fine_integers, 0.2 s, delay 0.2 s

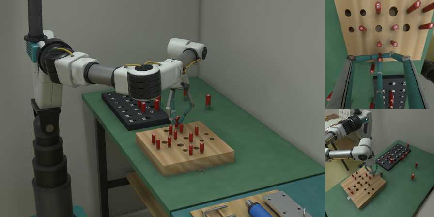R 458 -285 940, -2 0 -100, -84 54 2, 9, tips 0 -10 198, 10 6 199, -10 6 199. Base. Camera -356 -1986 1819, 37 84 -40, 91 -41 0
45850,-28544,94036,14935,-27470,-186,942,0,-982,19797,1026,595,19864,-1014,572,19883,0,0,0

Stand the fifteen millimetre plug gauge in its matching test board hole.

45906,-28580,93683,14936,-27481,-187,1035,0,-1097,19802,1145,652,19866,-1131,637,19885,-1,10,0
